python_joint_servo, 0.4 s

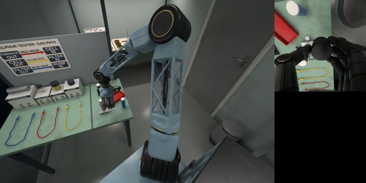R joints 50 33 58 120 -39 47 -119, 600 -37 988, 0 0 -100, -87 50 0, 52, tips 0 -35 176, 30 27 176, 0 40 179, -30 26 177. Torso joints 505. Camera 4 152 1661, 57 -45 -69, -62 -79 0
arm.servo_j([0.881, 0.579, 1.011, 2.100, -0.678, 0.827, -2.074])
arm.gripper.move(0.052)
arm.move_thumb(0.000, -0.035, 0.176)
arm.move_index(0.030, 0.027, 0.176)
arm.move_middle(0.000, 0.040, 0.179)
arm.move_ring(-0.030, 0.026, 0.177)
torso.move(0.505)

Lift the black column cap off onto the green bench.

arm.servo_j([0.726, 0.635, 0.802, 2.137, -0.751, 0.677, -1.726])
arm.gripper.move(0.037)
arm.move_thumb(0.000, -0.022, 0.172)
arm.move_index(0.030, 0.026, 0.176)
arm.move_middle(0.000, 0.023, 0.176)
arm.move_ring(-0.030, 0.025, 0.176)
